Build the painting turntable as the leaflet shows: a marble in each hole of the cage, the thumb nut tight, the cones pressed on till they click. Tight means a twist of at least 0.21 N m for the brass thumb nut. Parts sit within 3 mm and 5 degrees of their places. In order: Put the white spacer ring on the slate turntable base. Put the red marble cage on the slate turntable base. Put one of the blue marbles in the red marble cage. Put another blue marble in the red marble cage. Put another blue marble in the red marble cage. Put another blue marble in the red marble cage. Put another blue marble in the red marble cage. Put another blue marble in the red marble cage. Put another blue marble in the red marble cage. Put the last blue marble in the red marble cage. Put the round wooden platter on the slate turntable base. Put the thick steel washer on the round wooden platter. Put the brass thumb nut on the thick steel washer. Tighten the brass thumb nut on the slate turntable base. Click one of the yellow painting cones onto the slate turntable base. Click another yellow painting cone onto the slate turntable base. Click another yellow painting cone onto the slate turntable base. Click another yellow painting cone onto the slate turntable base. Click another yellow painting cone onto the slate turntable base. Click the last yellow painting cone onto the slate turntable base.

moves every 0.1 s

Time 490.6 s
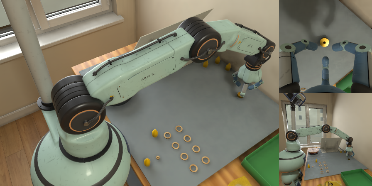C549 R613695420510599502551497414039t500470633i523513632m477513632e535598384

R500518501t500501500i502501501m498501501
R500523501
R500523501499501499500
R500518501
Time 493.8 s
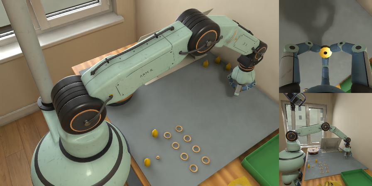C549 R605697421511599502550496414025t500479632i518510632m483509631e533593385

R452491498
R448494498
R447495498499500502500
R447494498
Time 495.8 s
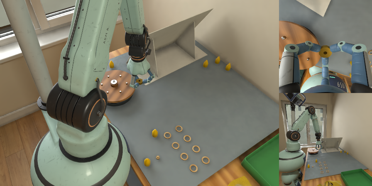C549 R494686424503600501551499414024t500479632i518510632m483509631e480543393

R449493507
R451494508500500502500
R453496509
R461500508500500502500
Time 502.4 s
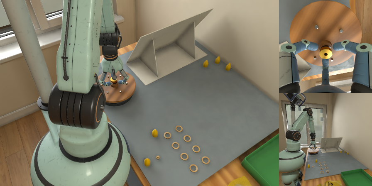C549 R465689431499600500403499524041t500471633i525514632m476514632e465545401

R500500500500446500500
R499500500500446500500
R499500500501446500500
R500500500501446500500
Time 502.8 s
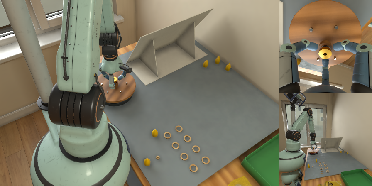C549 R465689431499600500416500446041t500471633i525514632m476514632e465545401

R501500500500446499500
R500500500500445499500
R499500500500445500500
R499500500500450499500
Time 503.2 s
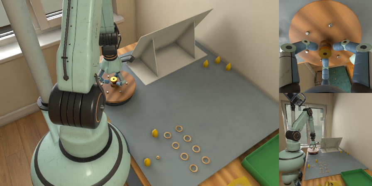C549 R465689431500600500473500404041t500471633i525514632m476514632e465545401

R499501500500469499500
R499501500500489499500
R500500500
Rt500506500i496498500m504498500
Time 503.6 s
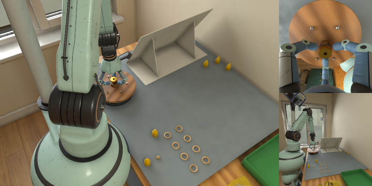C549 R465689431502600500501500400041t500472633i525514632m476514633e464545401

hold
Ri496498500m504498500
Rt500503500i496498500m504497500
Rt500498500i496498500m504497500
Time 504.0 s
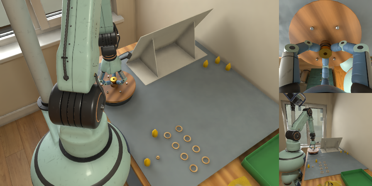C549 R465689431502600500501500400029t500477633i520511633m481511633e464545401

Ri496498500m504497500
R500500500500504501500i500501500m504498500
R501499501500522502500t500503499i496498498m504498498
R501500501500542501500t500509496i489494493m511494493
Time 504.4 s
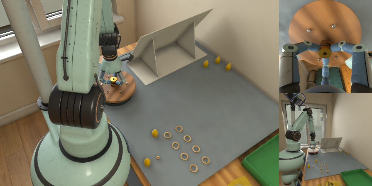C549 R465689431500600500478500402027t500477632i518510633m483511633e465545401

R501500500500551500500t500514492i482490487m517490486
R501500500500553500500t500515491i480489485m520488483
R501499500500552500500
R501499500500553500500t500513492i482490486
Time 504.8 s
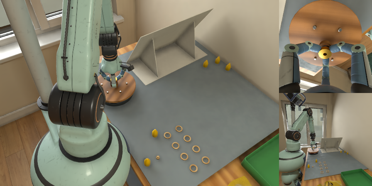C549 R465689431500600500415500448024t500479631i516510631m483511632e465545401

R501499500500553500500
R501499500500552500500
R501499500500552501500
R501499499500553501500
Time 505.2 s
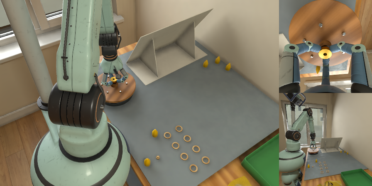C549 R465689431500600500403500525024t500479631i517510631m484511632e465545401

R501498499500553500500
R501498499500552500500
R501498499500554500500
R501498498500553500500
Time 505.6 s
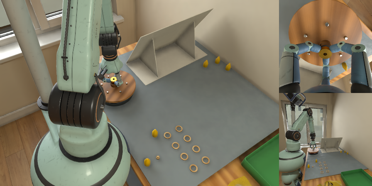C549 R465689431500600500451500587024t500479631i517510632m484511632e465545401

R501498498500552501500
R501498498500552501500
R500498498500553500500
R500498498500553500500
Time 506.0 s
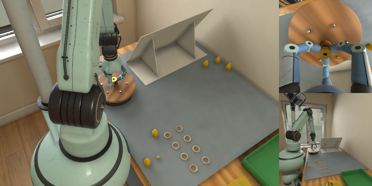C549 R465689431500600500528500596024t500479631i517510632m484511632e465545401

R500498498500552501500
R500498498500553500500
R500498498500554500500
R500498498500553500500
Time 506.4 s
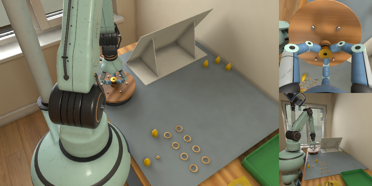C549 R465689431500600500583500555024t500479631i517510632m484511632e465545401

R500498498500553500500
R499498499500552500500i480491485m519487484
R500498499500553500500
R500498499500552500500
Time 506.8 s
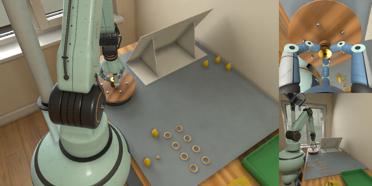C549 R465689431500600500595500469024t500479631i516510632m484510632e465545401

R500498499500553500500
R500498499500552500500
R500498499500553500500
R500498499500550500500
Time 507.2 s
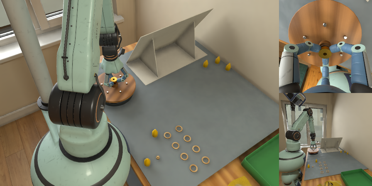C549 R465689431500600500553500415024t500479631i516510632m484510632e465545401

R500498499500530500500
R500498500500510500500
Rt500512493i483491488m518490486
Rt500508495i487494491m514492490
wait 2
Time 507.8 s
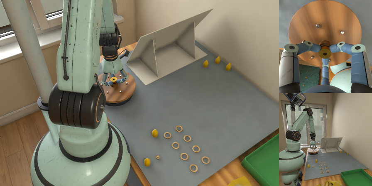C549 R465689431500600500528500404024t500479631i516510632m483510632e465545401

R500497500t500509495
hold
R500497500t500510494i486493490m516491488
Rt500511493i484492488m518490486
Rt500513492i482490486m519489484
Rt500514492m520489484
R500497500500499500500t500507496i490495494m511494493
R500497500500498500500t500499500i499500500m501500500
Rt500497500i502501500m498501500
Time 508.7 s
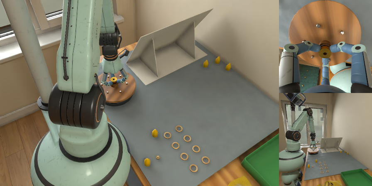C549 R465689431500600500530500405027t500477632i517511633m482511634e465545401

Rt500496499i503502499m497502499
Rt500493500i507503499m493504499
Rt500496501i507503500m493504499
R500500500500487500500t500498501i505502501m496502500
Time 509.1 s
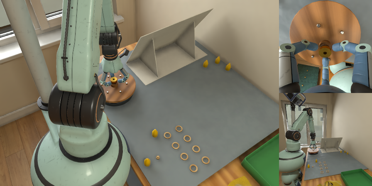C549 R465688431500600500533500405041t500471632i524514632m475515632e465544400

R500500500500466500500
R500500500500452500500
R500500500500446500500
R500500500500445500500
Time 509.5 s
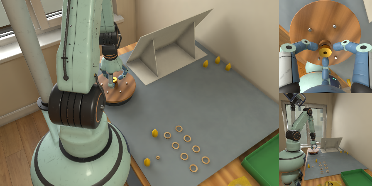C549 R465688431500600500587500450042t500472633i525514633m475515633e465544400

R500500500500446500500
R500500500500446500500
R499500501500446500500
R499500501500445500500
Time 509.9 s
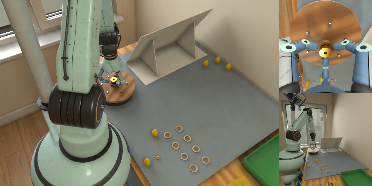C549 R465688431500600500595500530042t500472633i525514633m475515633e465544400

R500500500500447500500
R500500499500447500500
R500500500500445500500
R500500500500446500500
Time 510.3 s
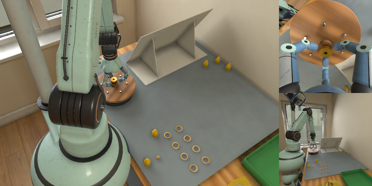C549 R465688431500600500544500590042t500472633i525514633m475515633e465544400

R500500500500446500500
R500500500500445500500
R500500500500446500500
R500500500500446500500
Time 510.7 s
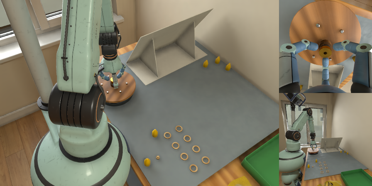C549 R465688431500600500464500593042t500472633i525514633m475515633e465544400

R500499500500446500500
R500499500500446500500
R500500500500446500500
R501500500500446500500
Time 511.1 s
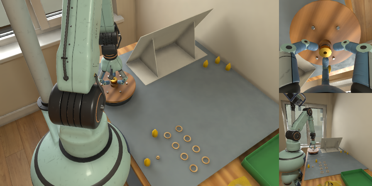C549 R465688431499600500411499546042t500472633i525514633m475515633e465544400

R501500500500447500500
R500500500500446499500
R500500500500446499500
R500500500500445500500
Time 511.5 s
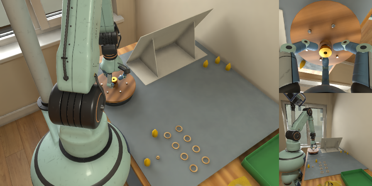C549 R465688431500600500410500457042t500472633i525514633m475515633e465544400

R500500500500446500500
R500500500500446500500
R500500500500445500500
R500500500500459500500
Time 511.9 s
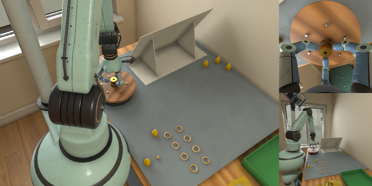C549 R465688431500600500460500408042t500472633i525514633m475515633e465544400

R500499500500480500500
hold
R500500500
Rt500506500i496497500m504497500
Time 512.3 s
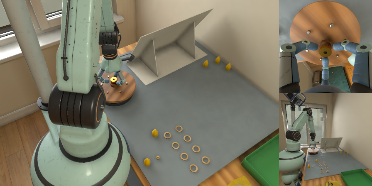C549 R465688431500600500477500403041t500472633i525514633m475514633e465544400

hold
Ri496497500m504498500
Rt500503500i495498500m504498500
Ri495498500m504498500
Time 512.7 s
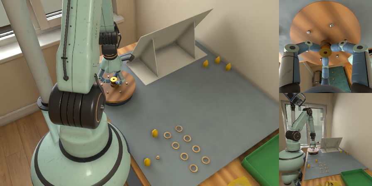C549 R465688431500600500476500403029t500478633i519511633m480511633e465544400

Rt500498500i495498500m504498500
Rt500499500i499499500m501500500
Rt500505497i492495495m508496495
Rt500512493i484491488m515491489
Rt500515491i479488483m520488484
R500500500500512500500i480489484m519489485
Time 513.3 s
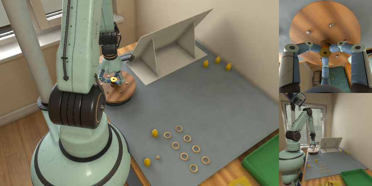C549 R465688431500600500477500403025t500479632i517510632m482510632e465544400

R500499500500534500500t500510494i485491489m515491489
R500499500500549500500t500509495i486492491m514492491
R500499500500554500500t500510494i485492489m515492489
R500499500500554500500t500512493i483491487m517491488
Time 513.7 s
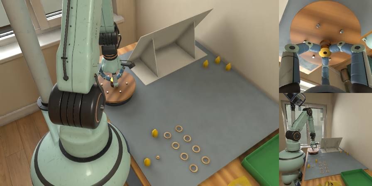C549 R465688431500600500423500436025t500479632i517510632m482510632e465544400

R500499500500554500500t500513492i482490486m519490486
R500499500500555500500i481489485m520489485
R500499500500554500500
R500500500500554501500
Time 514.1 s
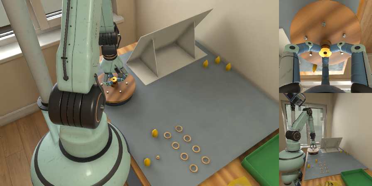C549 R465688431500600501400500504024t500479632i517510632m482510632e465544400

R500500500500554501500
R501500500499555500500
R501500500499555500500
R500500500500554501500
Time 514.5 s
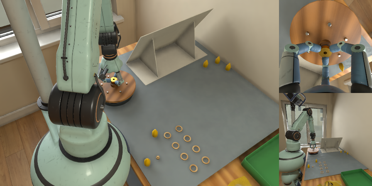C549 R465688431500600500434500576024t500479632i517510632m482510632e465544400

R500500500500554501500
R501500499500554500500
R501500499500555500500
R500500499500554501500
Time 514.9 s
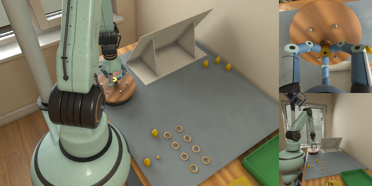C549 R465688431500600500520500598024t500479632i517510632m482510632e465544400

R500500499500555501500
R500500499500554500500
R500500499500554500500
R500500499500555500500
